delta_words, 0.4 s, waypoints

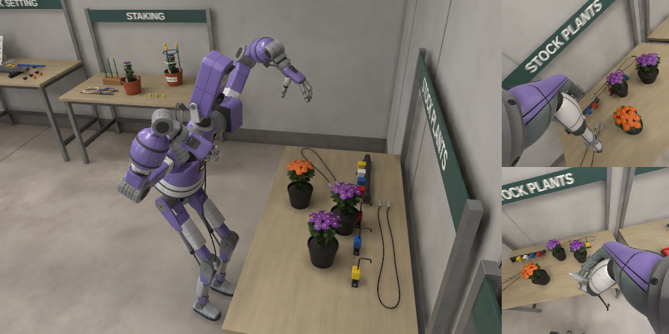R -176 717 1206, 22 76 61, 78 24 -57, 8, tips 15 35 124, 24 59 125, 5 59 125, -10 43 56. L 157 704 1634, 0 100 0, -88 0 48, 96, tips 15 12 123, 21 -106 124, 4 -106 125, -13 -107 122. Base. Camera 1231, -3 54 84, 100 5 0

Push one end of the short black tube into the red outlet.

R left 21 up 28 near 50 tipaway 1 ccw 3 tipright 8 close 8t502516495i498491497m501493497r500500500 L right 0 B500500500
